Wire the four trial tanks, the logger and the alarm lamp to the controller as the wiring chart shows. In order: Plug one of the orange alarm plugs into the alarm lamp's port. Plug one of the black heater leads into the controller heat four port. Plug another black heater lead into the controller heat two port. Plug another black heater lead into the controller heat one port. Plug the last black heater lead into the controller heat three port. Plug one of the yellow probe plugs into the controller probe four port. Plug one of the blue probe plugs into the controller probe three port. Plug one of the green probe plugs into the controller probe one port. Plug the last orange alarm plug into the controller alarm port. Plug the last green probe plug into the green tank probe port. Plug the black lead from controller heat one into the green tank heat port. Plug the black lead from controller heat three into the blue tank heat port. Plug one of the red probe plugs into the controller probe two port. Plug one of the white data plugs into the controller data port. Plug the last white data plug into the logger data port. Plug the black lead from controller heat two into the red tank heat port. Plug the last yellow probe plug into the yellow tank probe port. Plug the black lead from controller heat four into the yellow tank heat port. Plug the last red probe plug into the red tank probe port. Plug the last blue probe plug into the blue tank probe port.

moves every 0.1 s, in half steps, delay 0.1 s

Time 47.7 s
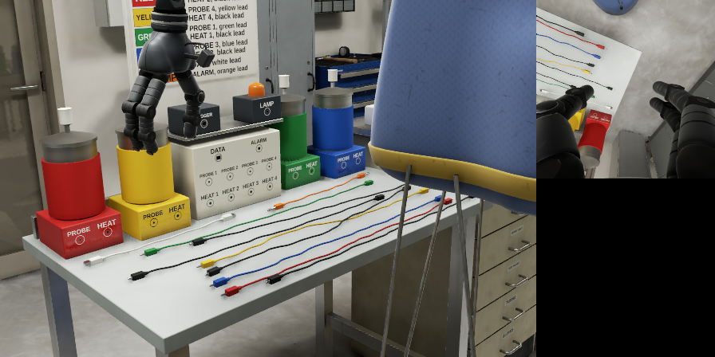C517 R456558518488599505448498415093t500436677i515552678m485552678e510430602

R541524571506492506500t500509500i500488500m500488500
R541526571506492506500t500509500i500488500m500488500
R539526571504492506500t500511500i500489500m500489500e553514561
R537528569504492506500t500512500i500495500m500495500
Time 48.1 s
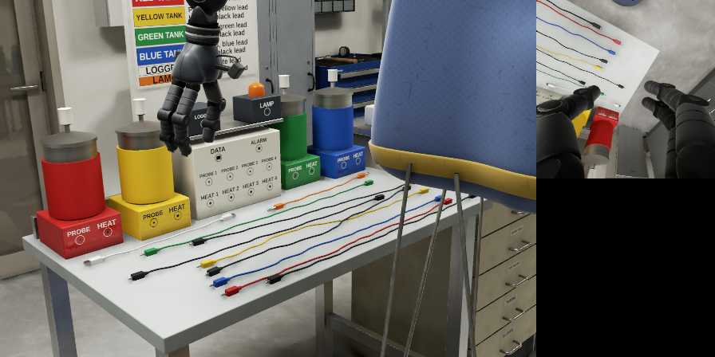C517 R465564534483598507454498411068t500448677i515538678m485538678e520432615

R539526571504492506500t500512500i500496500m500496500e561542573
R541526571504492506500t500512500
R541526573504492506500t500502500i500497500m500497500
R539524573506492506500t500508498i500491498m500491498
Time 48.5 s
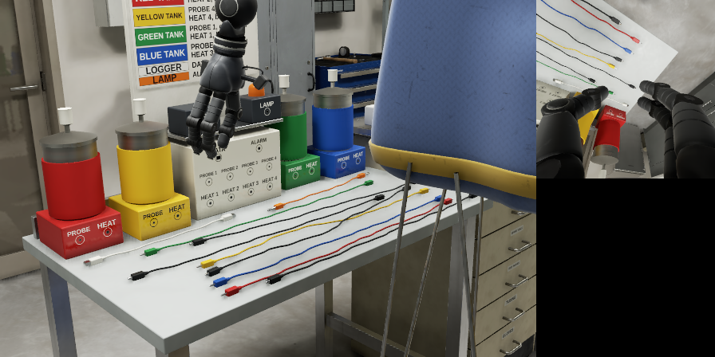C517 R474570550478597508459498409047t500462677i515532678m485532678e533438630

R539524571506492506500t500502500i500499500m500499500e579526558
R533522561504492506500t500511498i500495499m500495499
R529518551504494506500t500501501i500504501m500504501
R521510538504496504500
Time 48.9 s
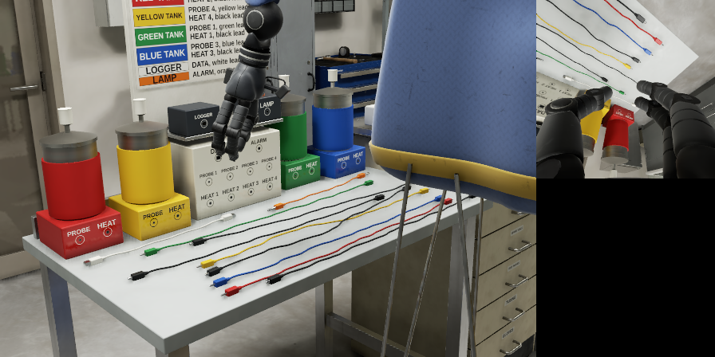C517 R482576566473596509465499406036t500468676i515527677m485527677e549444642

R512506524
R506502510t500499500
R502500500500500500500
hold
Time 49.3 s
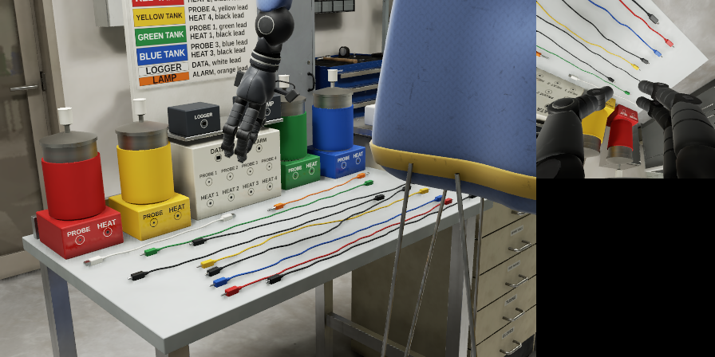C517 R485578573471595510467500406039t500468677i515530678m485530678e557447647

R500498496
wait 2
R500496496
R498496494
hold
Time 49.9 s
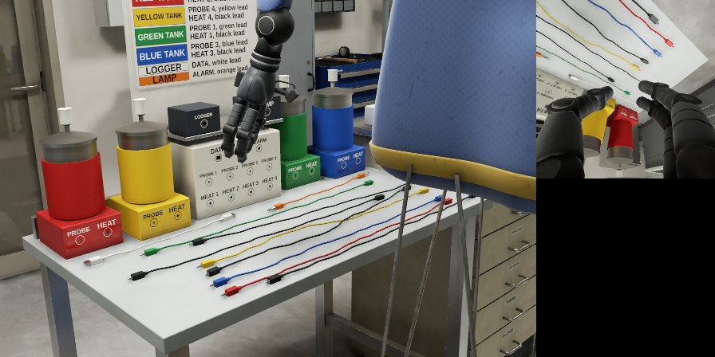C517 R485578573471595510467500406039t500468676i515530678m485530678e557447647

R500496494
Re506498502
hold
Rt500508500i500492500m500493502
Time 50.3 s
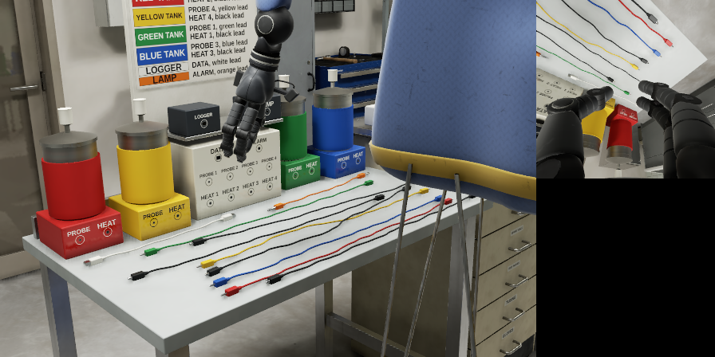C517 R484578572471595510467500406039t500468676i515530678m485530678e556446646

Rm500484495
R500498498m500484495
Rm500484494
Rm500485493
